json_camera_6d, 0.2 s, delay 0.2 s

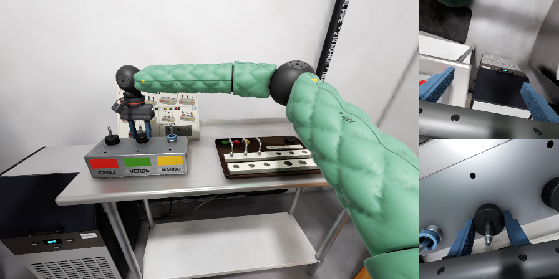R -266 -16 643, -1 89 46, -100 -3 3, 46. L -551 -4 310, -1 89 46, -99 4 -10, 110. Base. Head -6 27. Camera 1343, 1 -89 -46
{"right": {"position": [-0.266, -0.016, 0.643], "rotation": [-0.043, 0.458, -0.888, -0.999, -0.028, 0.034], "gripper": 0.046}, "left": {"position": [-0.551, -0.004, 0.310], "rotation": [0.105, 0.459, -0.882, -0.994, 0.043, -0.095], "gripper": 0.110}, "base": [0.000, 0.000, 0.000], "head": [-0.105, 0.473]}

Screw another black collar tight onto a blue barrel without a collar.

{"right": {"position": [-0.266, -0.016, 0.643], "rotation": [-0.801, 0.272, -0.533, -0.599, -0.371, 0.710], "gripper": 0.043}, "left": {"position": [-0.551, -0.004, 0.310], "rotation": [0.104, 0.459, -0.882, -0.995, 0.043, -0.095], "gripper": 0.110}, "base": [0.000, 0.000, 0.000], "head": [-0.102, 0.472]}
